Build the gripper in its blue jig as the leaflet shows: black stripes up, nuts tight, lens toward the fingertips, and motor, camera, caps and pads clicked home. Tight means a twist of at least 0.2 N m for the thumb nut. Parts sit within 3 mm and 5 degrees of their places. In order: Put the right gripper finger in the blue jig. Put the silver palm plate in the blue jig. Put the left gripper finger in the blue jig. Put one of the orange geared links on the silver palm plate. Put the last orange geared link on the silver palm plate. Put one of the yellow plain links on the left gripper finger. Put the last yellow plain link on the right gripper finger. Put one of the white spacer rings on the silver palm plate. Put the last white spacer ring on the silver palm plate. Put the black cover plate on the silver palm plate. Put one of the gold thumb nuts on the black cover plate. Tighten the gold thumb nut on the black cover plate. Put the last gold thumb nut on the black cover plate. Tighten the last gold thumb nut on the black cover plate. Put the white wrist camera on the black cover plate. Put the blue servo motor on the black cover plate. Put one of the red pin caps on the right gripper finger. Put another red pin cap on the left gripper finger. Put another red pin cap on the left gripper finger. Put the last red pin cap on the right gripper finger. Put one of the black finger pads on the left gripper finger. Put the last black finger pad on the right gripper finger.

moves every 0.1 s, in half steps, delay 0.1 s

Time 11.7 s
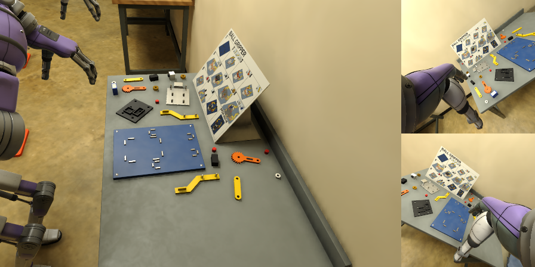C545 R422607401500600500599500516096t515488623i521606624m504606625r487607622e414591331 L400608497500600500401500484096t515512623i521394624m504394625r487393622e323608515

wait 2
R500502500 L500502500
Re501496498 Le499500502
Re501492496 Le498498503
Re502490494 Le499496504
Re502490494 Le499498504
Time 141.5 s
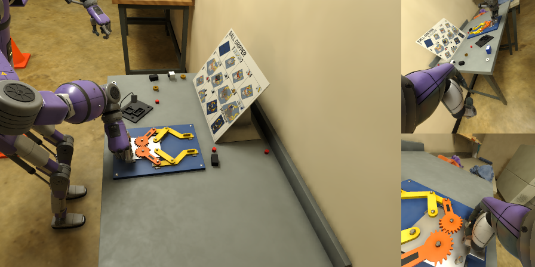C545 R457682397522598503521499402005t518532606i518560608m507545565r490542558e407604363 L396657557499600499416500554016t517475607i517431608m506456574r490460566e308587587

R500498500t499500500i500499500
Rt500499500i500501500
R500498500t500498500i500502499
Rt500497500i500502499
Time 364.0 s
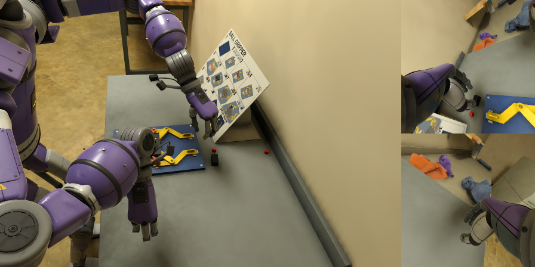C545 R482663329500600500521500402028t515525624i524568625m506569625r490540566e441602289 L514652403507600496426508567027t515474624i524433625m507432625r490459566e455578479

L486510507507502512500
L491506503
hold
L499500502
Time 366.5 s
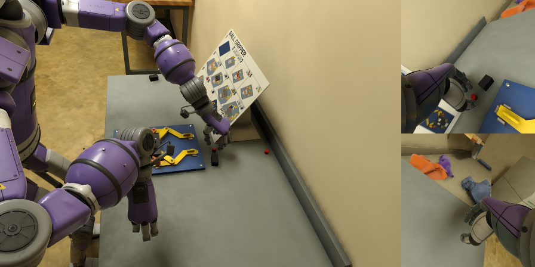C545 R482663328500600500521500402028t515525624i524568625m506569625r490540566e441602289 L529678413500600500405500531027t515474624i524433625m507432625r490459566e458595469

L501520498
L502514501
L502508501e497514501
L500506500e496516502
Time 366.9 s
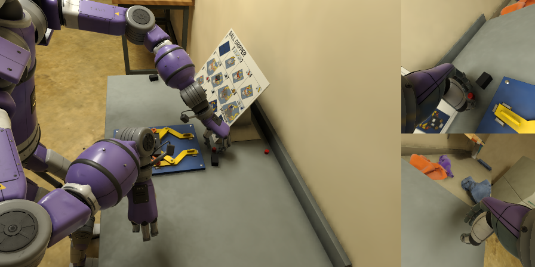C545 R482663328500600500521500402028t515525624i524568625m506569625r490540566e441602289 L530681413501600500405501531027t515474624i524433625m507432625r490459566e458599467

Le499510502
hold
hold
hold
Lt500495500i500505500m500505500
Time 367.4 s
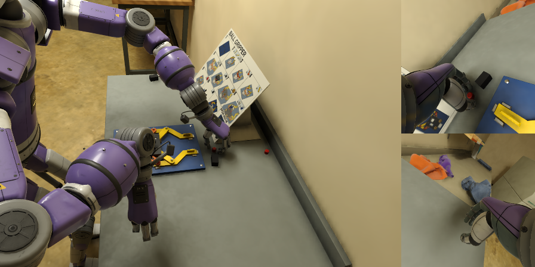C545 R482663329500600500521500402028t515525624i524568625m506569625r490540566e441602289 L530682413501600500405501531027t515474624i524433625m507432625r490459566e458600467

hold
Li500505500m500505500
Lt500496500i500505500m500505500
Lt499496500i500505500m500505500
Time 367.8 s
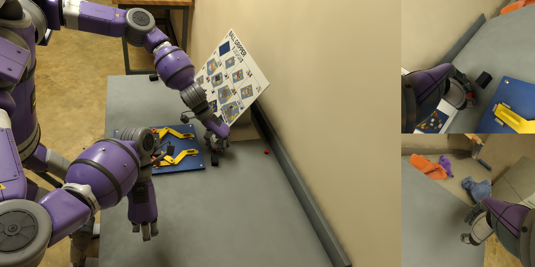C545 R482663328500600500521500402028t515525624i524568625m506569625r490540566e441602289 L530682413501600500405501531017t516470624i524438625m507438625r490459566e458600467

Li500505500m500505500
Lt500496500i500506500m500506500
Lt500501500i500504500m500501500
Lt501494498i499503499m499503498
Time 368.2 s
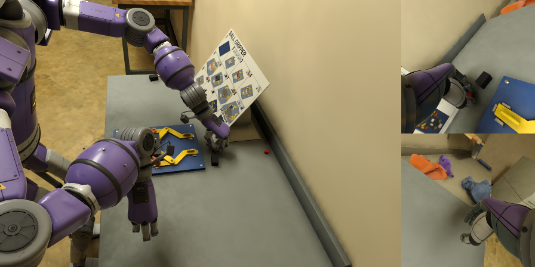C545 R482663328500600500521500402028t515525624i524568625m506569625r490540566e441602289 L530682413501600500405501531010t515468625i524443626m507443626r490459566e458600467

Lt501487496i498504498m499504497r500500497
Lt502484495i498504497m499505497
Lt501488497m500504498r500500497
Li499507498m500505498r500500497
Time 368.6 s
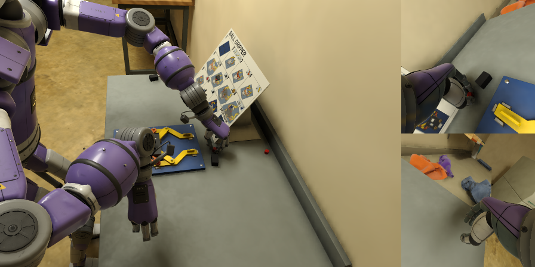C545 R482663328500600500521500402028t515525624i524568625m506569625r490540566e441602289 L530682413501600500405501531007t515465624i523442625m506443625r490459563e458600467

hold
Lr500500497
hold
Lr500499497
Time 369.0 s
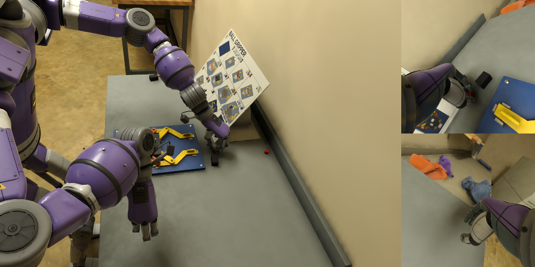C545 R482663328500600500521500402028t515525624i524568625m506569625r490540566e441602289 L530682413501600500405501531007t515466624i524443626m506443625r490459560e458600467

L500498500
L500496500
L500490500r500499498
L500484500
